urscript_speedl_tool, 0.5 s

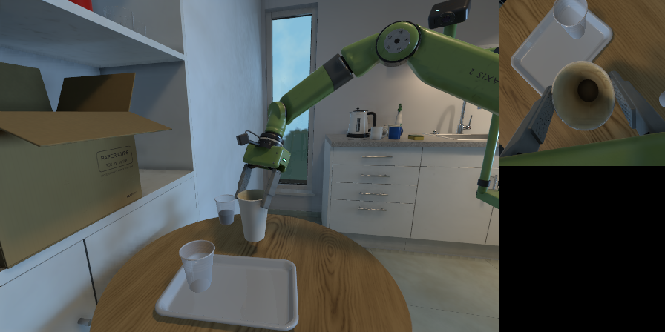R -1 206 530, -35 87 -36, -72 0 69, 75. Camera 1130, -1 22 98, 100 3 0

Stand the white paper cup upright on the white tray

speedl(in_tool([0.090, -0.137, 0.093, 0.00, 0.00, 0.00]), a=5)
rq_move(72)
